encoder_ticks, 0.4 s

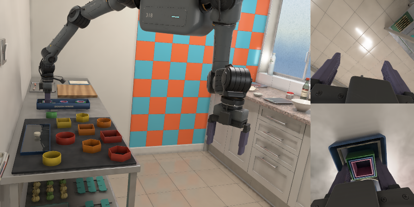R joints 11 74 -79 46 -24 25 110, 140 -754 37, 0 0 -100, -56 -83 0, 56. L joints -16 -4 29 123 14 -107 -43, 274 421 190, 0 0 -100, 0 -100 0, 94. Torso joints 667. Base. Camera 1080 726 524, -78 -57 -26, -61 79 9
2176,2887,1146,2573,1776,2330,3300,56,1866,1997,2382,3442,2206,831,1562,94,667,0,0,2048

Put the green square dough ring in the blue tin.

2176,2888,1146,2574,1776,2330,3300,67,1866,1997,2382,3442,2206,831,1562,94,667,0,0,2048
